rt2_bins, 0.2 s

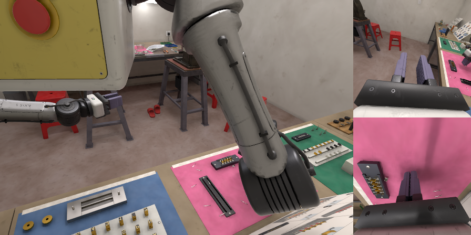R 157 -528 37, 0 0 -100, -85 -52 0, 1. L 371 -43 221, 55 -83 0, -83 -55 0, 24. Base. Camera -339 -189 554, 86 -11 -51, -10 -99 3

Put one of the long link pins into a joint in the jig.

0 135 131 133 128 128 156 255 128 128 128 128 128 128 191 128 128 128
